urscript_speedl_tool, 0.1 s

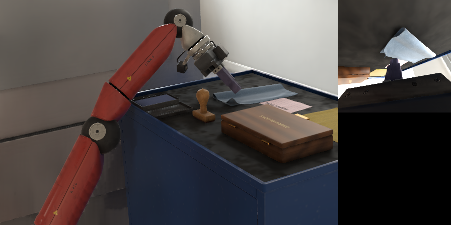R 146 411 1409, 62 76 -20, 30 0 95, 0. Camera 1412, -2 32 95, 100 7 0

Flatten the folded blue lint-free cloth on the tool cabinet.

speedl(in_tool([0.031, -0.017, 0.040, 0.00, 0.00, 0.00]), a=5)
rq_move(255)
